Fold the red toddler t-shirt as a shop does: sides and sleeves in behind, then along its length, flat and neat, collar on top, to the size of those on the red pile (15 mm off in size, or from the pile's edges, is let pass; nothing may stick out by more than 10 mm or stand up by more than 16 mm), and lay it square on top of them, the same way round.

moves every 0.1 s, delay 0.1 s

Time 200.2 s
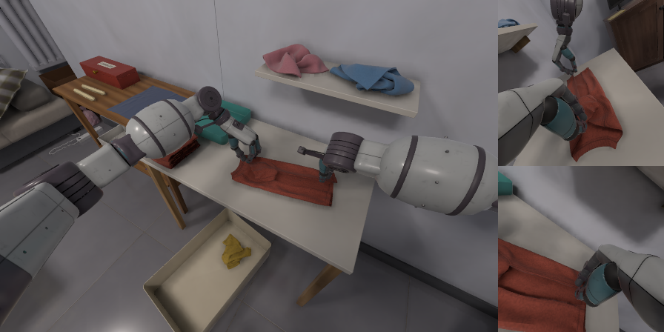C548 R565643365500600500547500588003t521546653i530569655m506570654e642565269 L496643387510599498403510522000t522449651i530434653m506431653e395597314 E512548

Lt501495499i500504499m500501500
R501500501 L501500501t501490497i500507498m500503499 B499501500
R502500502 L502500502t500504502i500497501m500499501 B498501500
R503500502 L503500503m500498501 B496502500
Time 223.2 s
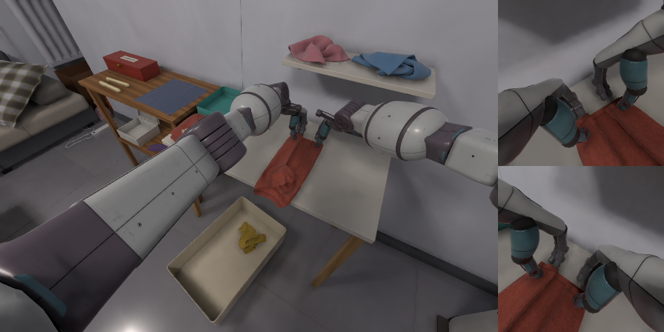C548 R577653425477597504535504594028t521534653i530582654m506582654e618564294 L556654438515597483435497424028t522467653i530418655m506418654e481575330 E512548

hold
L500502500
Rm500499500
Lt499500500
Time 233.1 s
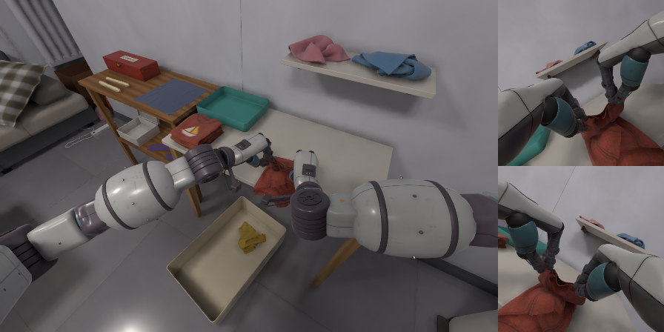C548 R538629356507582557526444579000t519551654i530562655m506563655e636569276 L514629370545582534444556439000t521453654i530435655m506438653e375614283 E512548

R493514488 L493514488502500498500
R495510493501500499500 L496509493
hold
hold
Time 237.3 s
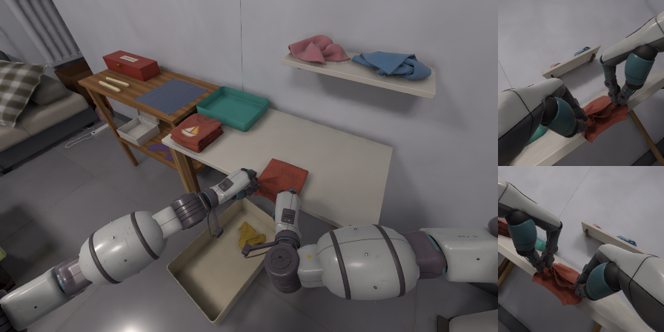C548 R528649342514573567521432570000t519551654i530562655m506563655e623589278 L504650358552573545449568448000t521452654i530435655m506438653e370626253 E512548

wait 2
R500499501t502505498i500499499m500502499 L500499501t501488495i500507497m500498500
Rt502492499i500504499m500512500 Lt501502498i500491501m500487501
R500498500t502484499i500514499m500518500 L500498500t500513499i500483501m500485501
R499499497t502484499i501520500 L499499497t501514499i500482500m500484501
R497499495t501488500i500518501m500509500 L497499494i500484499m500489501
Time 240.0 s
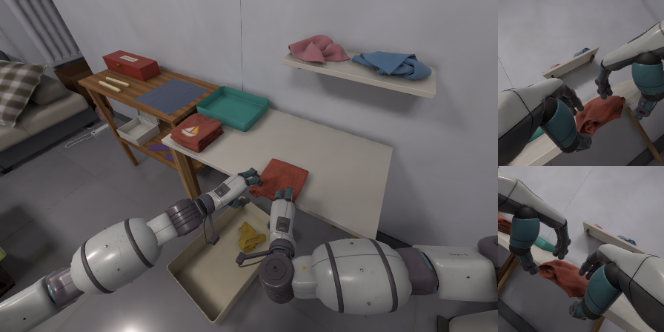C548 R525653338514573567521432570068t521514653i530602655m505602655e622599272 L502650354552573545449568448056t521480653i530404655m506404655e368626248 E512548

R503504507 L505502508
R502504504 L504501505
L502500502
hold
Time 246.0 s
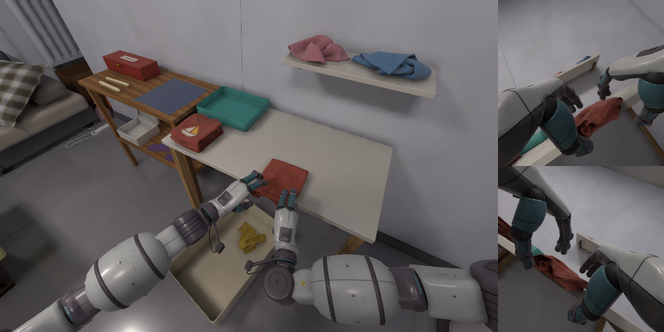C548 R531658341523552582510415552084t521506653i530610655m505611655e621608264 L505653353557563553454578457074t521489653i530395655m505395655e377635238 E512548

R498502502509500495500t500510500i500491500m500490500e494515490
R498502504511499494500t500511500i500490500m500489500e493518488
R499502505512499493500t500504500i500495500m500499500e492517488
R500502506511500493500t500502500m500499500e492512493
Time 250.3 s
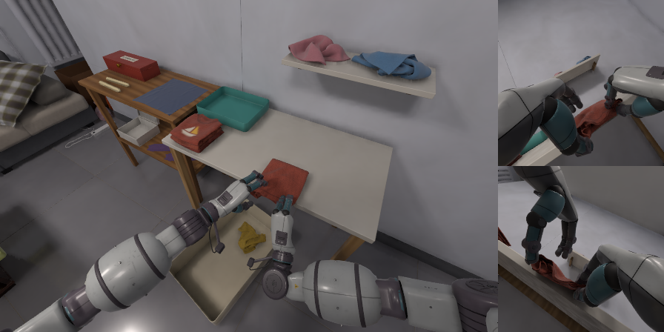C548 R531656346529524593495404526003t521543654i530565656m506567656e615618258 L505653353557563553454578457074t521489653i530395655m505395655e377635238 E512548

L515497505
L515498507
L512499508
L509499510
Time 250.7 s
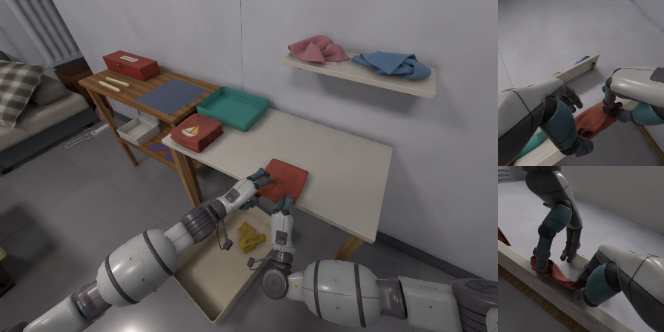C548 R531656346529524593495404526003t521543654i530565656m506567656e615618258 L511652355557563553454578457074t521489653i530395655m505395655e381637241 E512548

L506500509
L503499509
L499498508
L495496507
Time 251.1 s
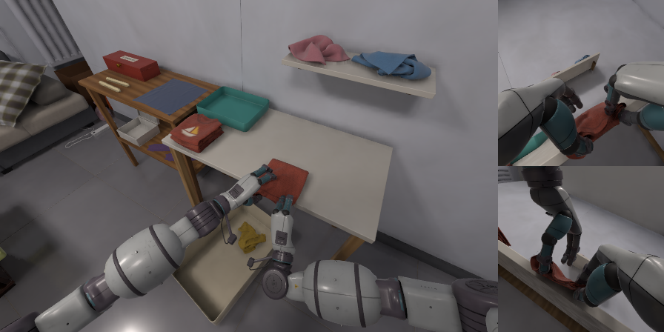C548 R531656346529524593495404526003t521543654i530565656m506567656e615618258 L513651359557563553454578457074t521489653i530395655m505395655e384638245 E512548

L493496505
L492496505
L492498505
L492498505
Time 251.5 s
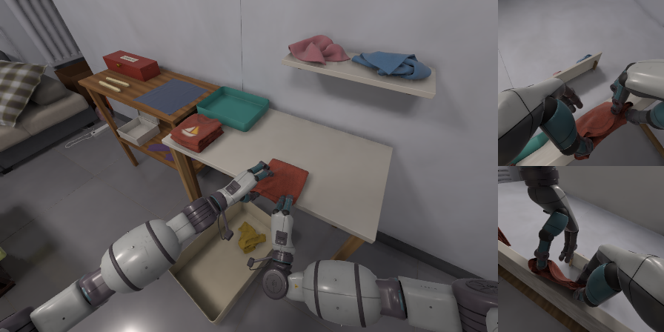C548 R531656346529524593495404526003t521543654i530565656m506567656e615618258 L510650361557563553454578457074t521489653i530395655m505395655e381636248 E512548

L494499504
L496500503
hold
hold
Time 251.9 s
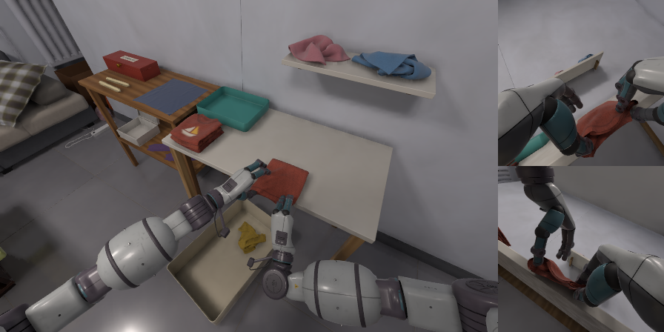C548 R531656346529524593495404526003t521543654i530565656m506567656e615618258 L508649363557563553454578457074t521489653i530395655m505395655e379634249 E512548

L500500500
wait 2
L502502499
L505504497
L508505496
L509504496
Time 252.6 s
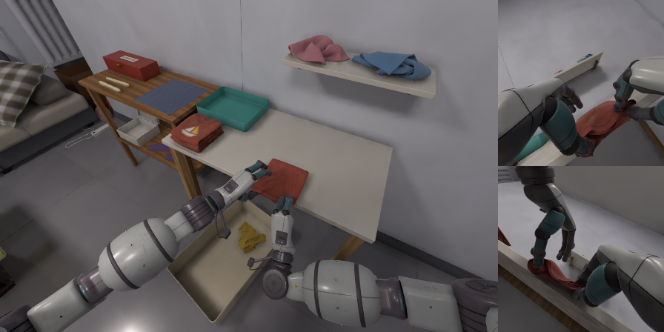C548 R531656346529524593495404526003t521543654i530565656m506567656e615618258 L509651362557563553454578457074t521489653i530395655m505395655e380635248 E512548

L510503496
L510502495
L509502495
L508501495
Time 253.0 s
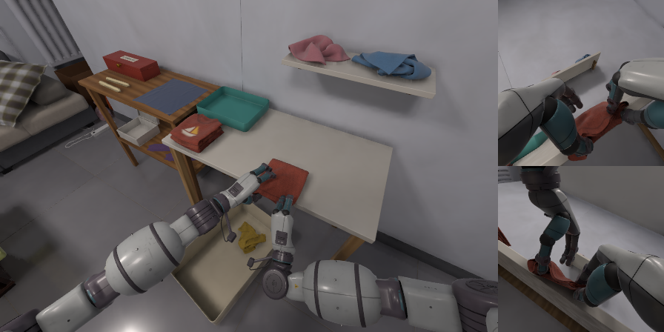C548 R531656346529524593495404526003t521543654i530565656m506567656e615618258 L513652360557563553454578457074t521489653i530395655m505395655e383638247 E512548

L507501495
L506500496
hold
L501500499
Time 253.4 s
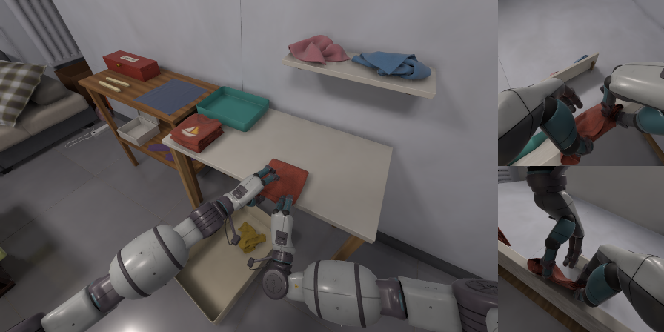C548 R531656346529524593495404526003t521543654i530565656m506567656e615618258 L516652358557563553454578457074t521489653i530395655m505395655e386639245 E512548

hold
hold
L497500497
L494500493
L490500491
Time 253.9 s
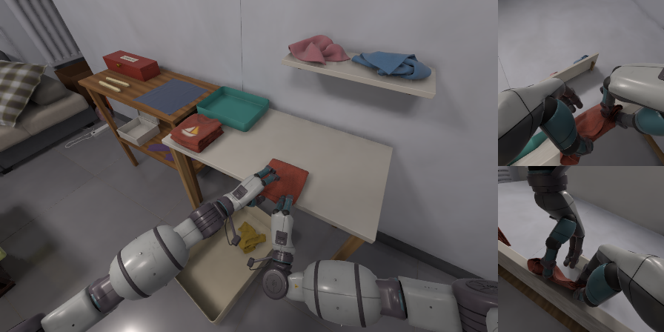C548 R531656346529524593495404526003t521543654i530565656m506567656e615618258 L516652357557563553454578457074t521489653i530395655m505395655e386639245 E512548

L488500492
L484501495
L481503498
L479503503
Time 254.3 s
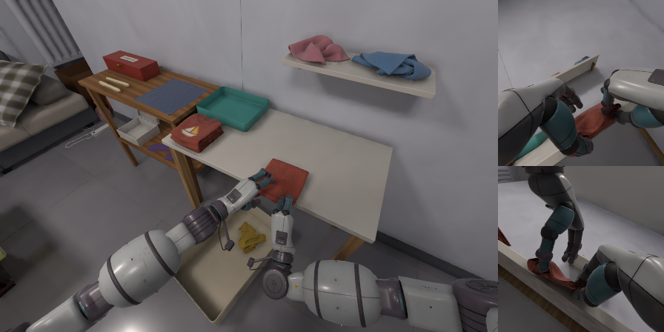C548 R531656346529524593495404526003t521543654i530565656m506567656e615618258 L511652354557563553454578457074t521489653i530395655m505395655e381638241 E512548

L480504505
L482504507
L486503508
L492501506
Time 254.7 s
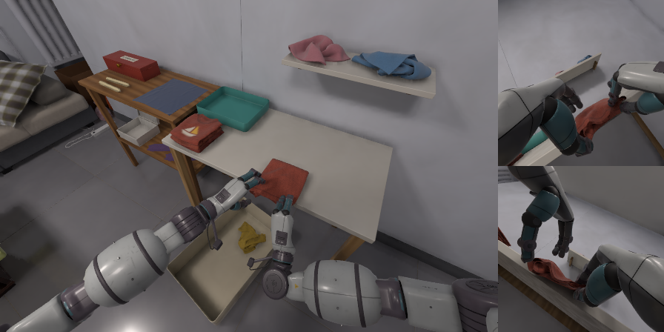C548 R531656346529524593495404526003t521543654i530565656m506567656e615618258 L502653355557563553454578457074t521489653i530395655m505395655e375634240 E512548

hold
hold
hold
hold
L500501500
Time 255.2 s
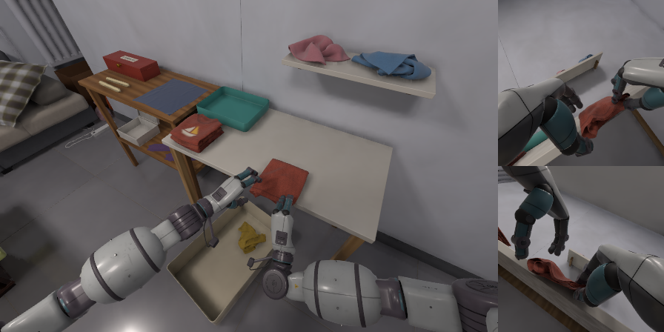C548 R531656346529524593495404526003t521543654i530565656m506567656e615618258 L500653357557563553454578457074t521489653i530395655m505395655e374632241 E512548

hold
L500501500
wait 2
L500503500501500499500t500494500i500503500m500504500
L500506500503500498500i500505500m500505500
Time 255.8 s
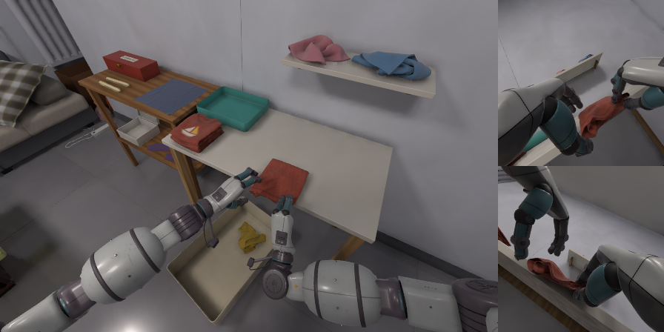C548 R531656346529524593495404526003t521543654i530565656m506567656e615618258 L500654357557563553454578457074t521489653i530395655m505395655e374633241 E512548

L500509499505500497500m500505500
L500509499506500496500i500501500m500501500
L500510499507500496500t501494500i500503500m500502500
L500509499508500496500t501500500i500501500m500501500
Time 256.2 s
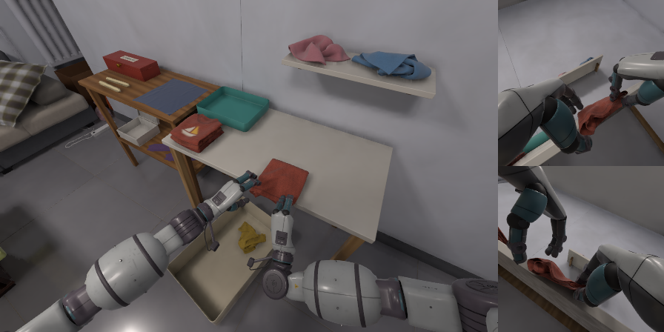C548 R531656346529524593495404526003t521543654i530565656m506567656e615618258 L500657357559557557457582462064t521484653i530399655m505399655e378636236 E512548

L501509499508500495500t500495500i500504500m500503500e521515484
L502508500508500495500t500503500i500501500m500501500
L504507502509500495500
L506506504509499495500t500503500i500499500m500499500
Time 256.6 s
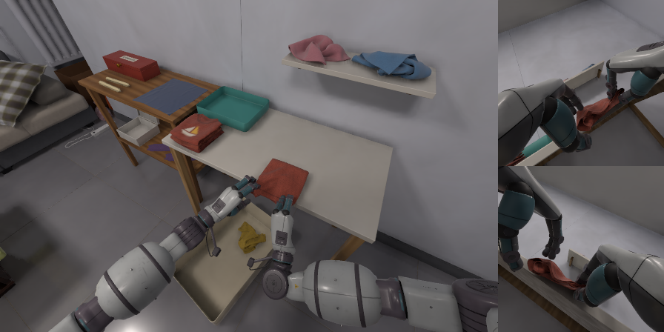C548 R531656346529524593495404526003t521543654i530566656m506567656e615618258 L501659356563546563463589472058t522480653i530402655m506402655e386642230 E512548

L506505505508499495500
L507502506508500495500
L506500506508500495500
L506499506508500495500
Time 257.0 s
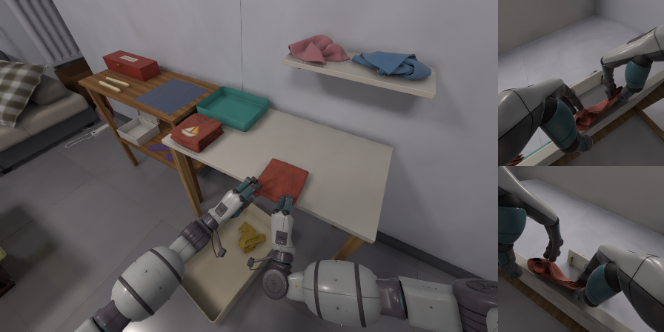C548 R531656346529524593495404526003t521543654i530565656m506567656e615618258 L503661358566533568470594483062t521483653i530401655m506401655e396647229 E512548

L506502504505500497500
L507505503503500499500
L507508502
L506507501
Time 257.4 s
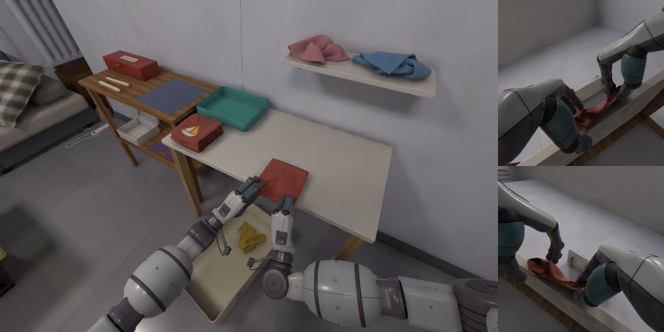C548 R531656346529524593495404526003t521543654i530565656m506567656e615618258 L506661360567524570474596491062t521483653i530401655m506401655e402649230 E512548

L504505500
hold
hold
hold
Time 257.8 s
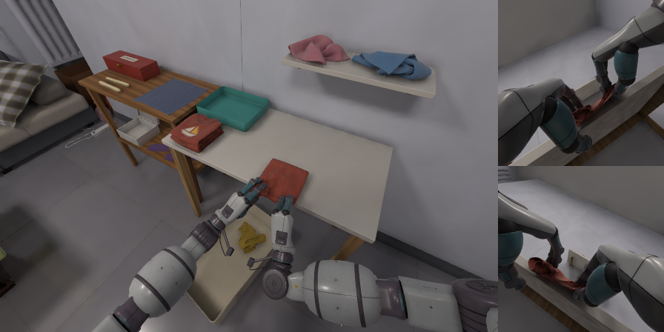C548 R531656346529524593495404526003t521543654i530565656m506567656e615618258 L508663360567524570474596492062t521483653i530401655m506401655e404650231 E512548

L500497500t500496500i500504500m500504500
L500493501t500495500i500505500m500505500
L500492501t500495500i500505500m500505500
L500494501t500496500i500505500m500505500
L500495500t500496500i500506500m500505500
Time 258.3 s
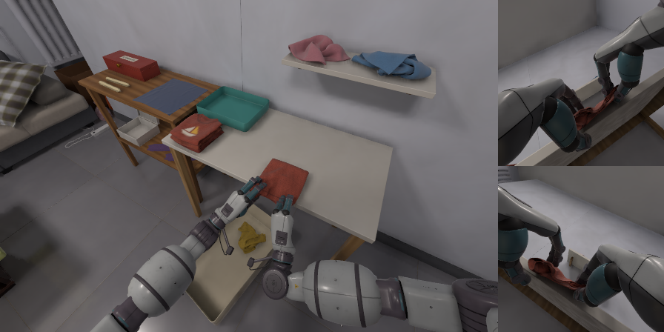C548 R531656346529524593495404526003t521543654i530565656m506567656e615618258 L508661360567524570474596492053t522479653i530406655m506405655e403650231 E512548

L500495500i500505500m500505500
L500496500t500497500i500506500m500505500
L499497501t500496500i500506500m500505500
L499497501i500506500m500506500
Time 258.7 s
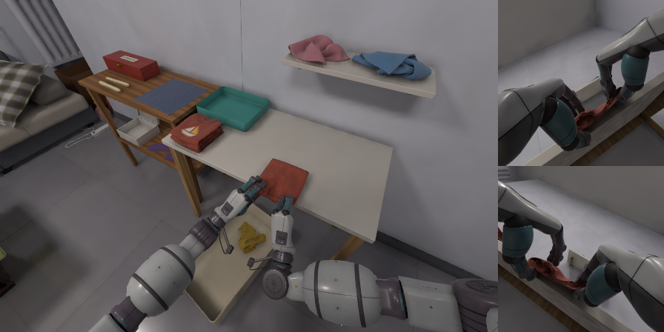C548 R531656346529524593495404526003t521543654i530565656m506567656e615618258 L508659360567524570474596492043t522475653i530412655m506412655e403649231 E512548

Lt500496500i500506500m500506500
L500498500t500496500i500506500m500506500
L500499499t499496500i500506500m500506500
Lt499496500i500506500m500506500
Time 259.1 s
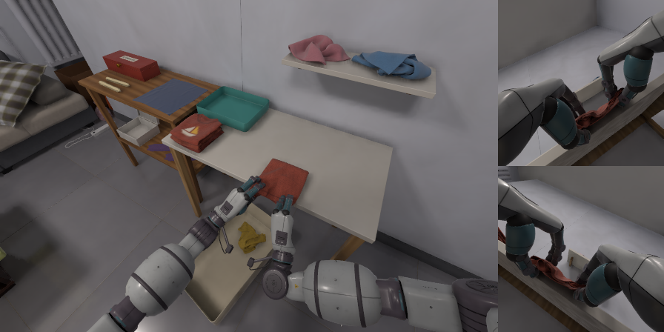C548 R531656346529524593495404526003t521543654i530565656m506567656e615618258 L507658361567524570474596492031t522471653i530420655m506419655e402649231 E512548

Lt500495500i500506500m500506500
Lt500495500i500506500m500506500
Lt500495500i500507500m500506500
Lt500495500i500507500m500506500
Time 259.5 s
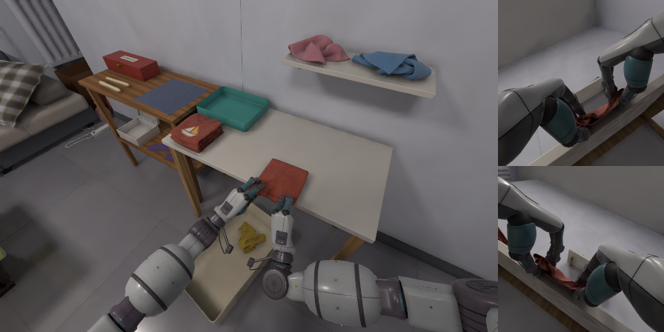C548 R531656346529524593495404526003t521543654i530565656m506567656e615618258 L507657360567524570474596492018t522466653i530427655m506426655e402649231 E512548

Lt500495500i500507499m500506499
Lt500494500i500508499m500506500
Lt500494500i500508499m500506500
Lt500493500m500506500
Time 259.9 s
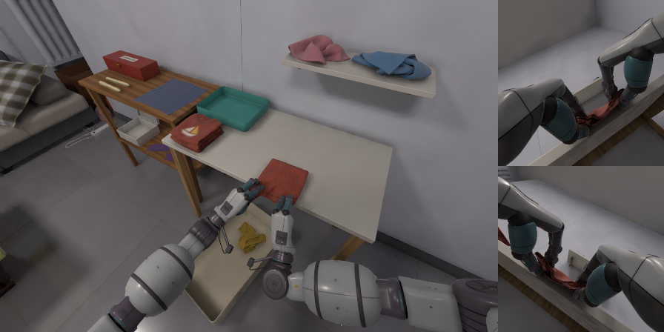C548 R531656346529524593495404526003t521543654i530565656m506567656e615618258 L507657360567524570474596492007t522461654i530433656m506433655e402649231 E512548

Lt500496499i500505499m500503499
Lt500491498i499508498m501504498
Lt501485496i499512496m501506497
L500501501t501480494i499515494m501508496
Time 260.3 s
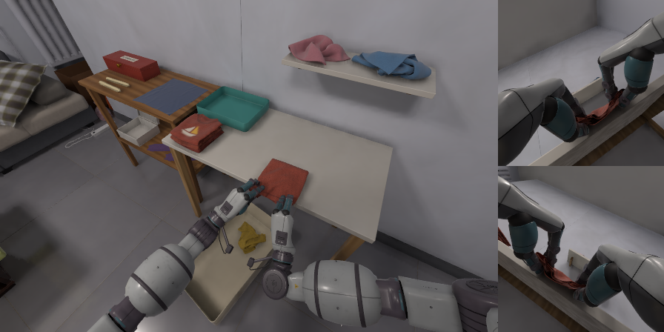C548 R531656346529524593495404526003t521543654i530565656m506567656e615618258 L507657360567524570474596492004t522460654i530435656m505436656e402649231 E512548

hold
hold
Li499514495
hold
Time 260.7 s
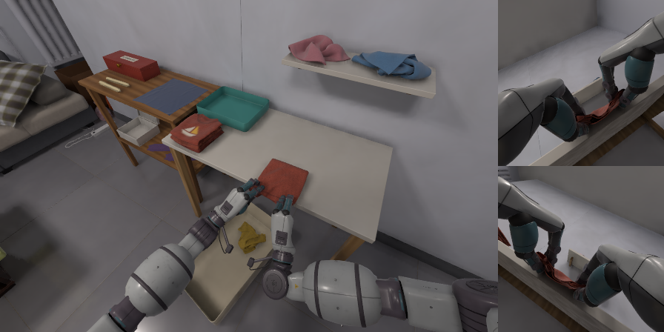C548 R531656346529524593495404526003t521543654i530565656m506567656e615618258 L507657360567524570475596492002t522458654i530435656m506436656e402649231 E512548

hold
Li499514495
R500499499499500500500 L499500499
R499496498 L498496498499500500500
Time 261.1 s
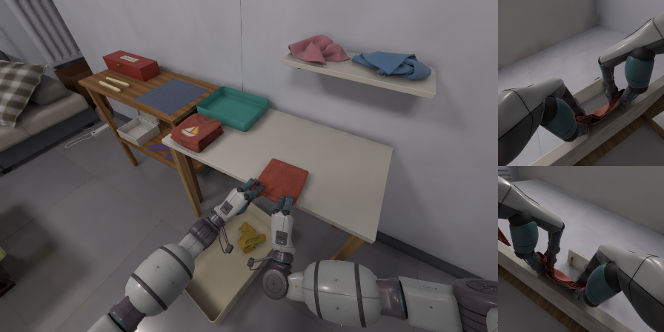C548 R531656346529524593495404526003t521543654i530565656m506567656e615618258 L507657360567524570475596492002t522458654i530436655m506436656e402649231 E512548

R499492498498500501500 L498492498498500501500
R499489499496500503500 L499489499496500503500
R501486501494500504500 L500486500494500504500
R501484501493500504500 L501485501493500504500
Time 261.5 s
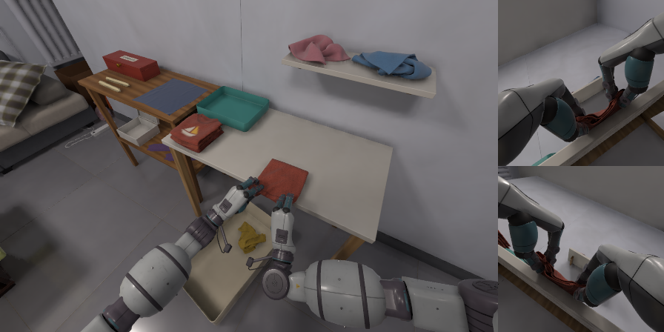C548 R530653345528528592498405530002t521543654i530565656m505567656e617617257 L507654360566529569472595488002t522458654i531436655m506436656e399648230 E512548

R501483501492500504500e511488501 L501484502492500504500
R501482502491500505500e511487502 L501483502491500505500
R503481503491500505500e512487501 L501481503491500505500
R503481503491500506500e512489500 L501480503491500506500
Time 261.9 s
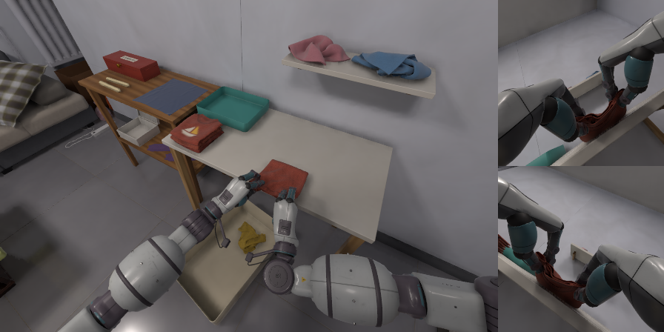C548 R531646346526541587504409542002t521543654i530565656m505567656e621613258 L507647361564541565466591476001t522458654i531437655m506436655e391644234 E512548

R503479505491500506500e511488501 L503479504490500506500
R504478507490500506500e511487502 L503478506490500506500
R504479507489500506500e511486502 L504479506489501506500
R504479507488500507500e511486502 L504479507489501507500
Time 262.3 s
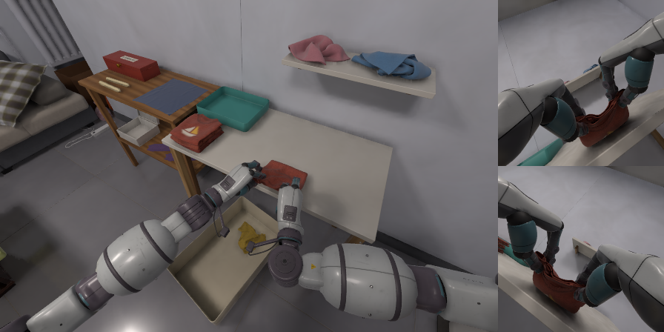C548 R532638348522555580512417554002t521543654i530565656m506567656e626608258 L508639362560555558459583463001t522459654i531437655m506437655e382637244 E512548

R504483506491500505500e508488502 L502483506491500506500
R501492502e504494501
R500498500499500501500
L500500499
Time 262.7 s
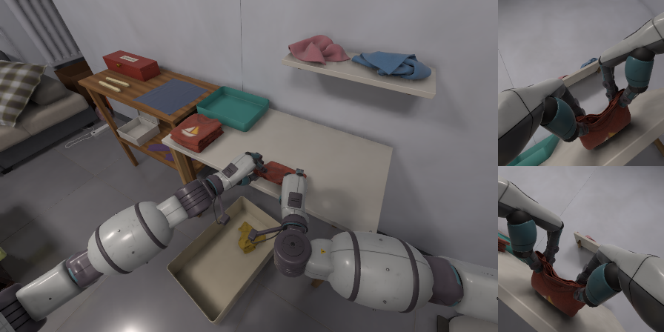C548 R533634349518564574516424562002t521543654i530565656m506566656e629603259 L509634364556564552454576455001t522459654i531437655m506437655e375629257 E512548

hold
hold
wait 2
R501499500 L500499500
R502496502498500501500 L501496502498500501500
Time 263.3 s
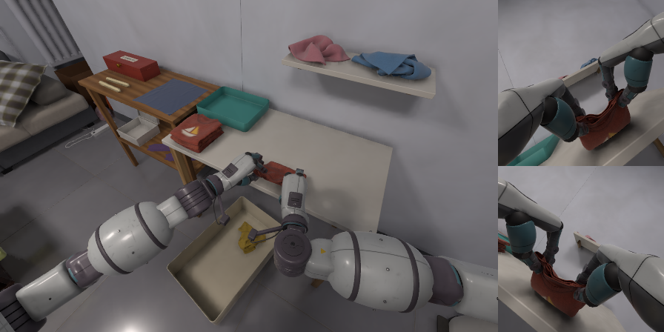C548 R533633349518565574517424562002t521543654i530565656m506566656e629603259 L509634364556564552454577455001t522459654i531437655m506437655e375629257 E512548

R502493504496500502500 L502493504495500503500
R503490505493500504500 L503489506493500504500
R504488505492500505500 L503488506492500505500
R505485506491500506500e507486505 L503485506491501505500
